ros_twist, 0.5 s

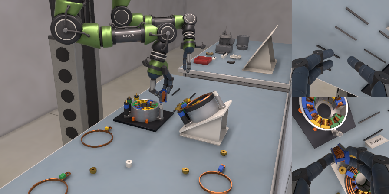R 303 -115 958, 13 31 -94, 52 79 33, 22, tips 0 -20 144, 12 19 146, -12 19 146. L 362 259 951, 0 0 -100, 22 -98 0, 26, tips 0 22 146, 12 -21 147, -12 -21 147. Base. Camera 488 -1136 1365, -22 90 -38, 97 24 0

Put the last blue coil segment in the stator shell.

right_twist: {linear: {x: -0.093, y: 0.130, z: -0.055}, angular: {x: -0.06, y: -0.08, z: -0.34}}
right_gripper: {position: 0.007}
right_thumb: {thumb_x: 0.000, thumb_y: 0.000, thumb_z: 0.000}
right_index: {index_x: 0.000, index_y: 0.000, index_z: 0.000}
right_middle: {middle_x: 0.000, middle_y: 0.000, middle_z: 0.000}
left_twist: {linear: {x: 0.000, y: 0.000, z: 0.000}, angular: {x: 0.00, y: 0.00, z: 0.00}}
left_gripper: {position: 0.026}
left_thumb: {thumb_x: 0.000, thumb_y: 0.000, thumb_z: 0.000}
left_index: {index_x: 0.000, index_y: 0.000, index_z: 0.000}
left_middle: {middle_x: 0.000, middle_y: 0.000, middle_z: 0.000}
cmd_vel: {linear: {x: 0.000, y: 0.000}, angular: {z: 0.000}}
